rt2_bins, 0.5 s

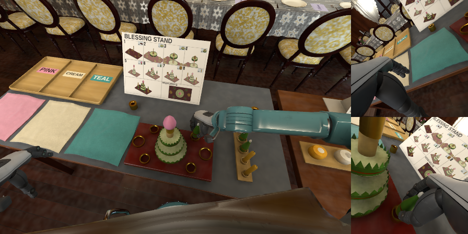R 405 -137 81, -6 16 -98, 95 30 -1, 20, tips 15 28 124, 22 64 126, 4 62 125. L 295 379 144, 0 0 -100, -100 0 0, 96, tips 15 12 123, 21 -106 124, 4 -106 125. Base. Head -8 55. Camera 121 -10 610, 57 -8 -82, -14 -99 0

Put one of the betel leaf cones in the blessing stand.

0 128 128 118 127 130 128 240 128 128 128 128 128 128 128 128 128 128 128 128 128 128 128 0 128 128 128 128 128 128 128 128 128 128 128 128 128 128
